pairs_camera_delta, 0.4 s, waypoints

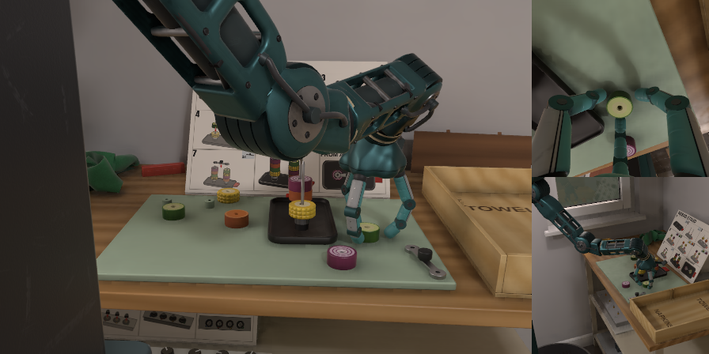R 162 80 791, -1 96 28, 40 26 -88, 49, tips 0 -33 152, 29 17 152, -29 17 152. Camera 331, 0 -96 -28

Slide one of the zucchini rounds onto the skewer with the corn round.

position x=+0 y=+0 z=+0 rotation rx=+0.0 ry=+0.0 rz=+0.0 grip=-9 thumb thumb_x=+0 thumb_y=+4 thumb_z=+0 index index_x=-4 index_y=-2 index_z=+0 middle middle_x=+4 middle_y=-2 middle_z=+0
